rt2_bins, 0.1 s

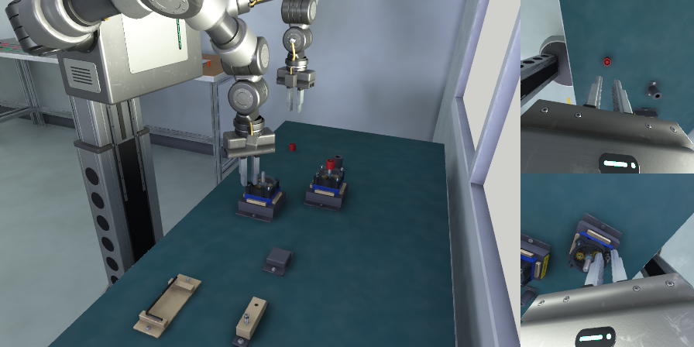R 453 -77 85, 0 0 -100, -66 -75 0, 15. L 387 304 147, 0 0 -100, 100 -3 0, 20. Base. Camera 864 -739 515, -44 77 -47, 86 50 1

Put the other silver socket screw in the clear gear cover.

0 128 128 128 128 128 118 255 128 128 128 128 128 128 209 128 128 128
